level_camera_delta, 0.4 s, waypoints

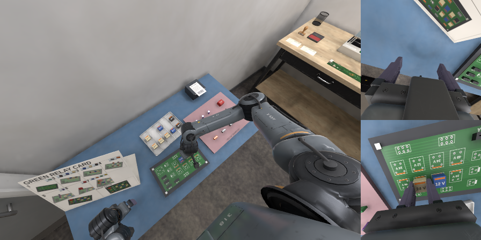R 45 832 161, 0 100 0, -82 0 -57, 30. L -268 777 -124, 0 100 0, 68 0 74, 94. Base. Camera 1737, 0 90 43, 100 0 0

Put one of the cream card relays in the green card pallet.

R499509500500501499491 L500500500 B500500500
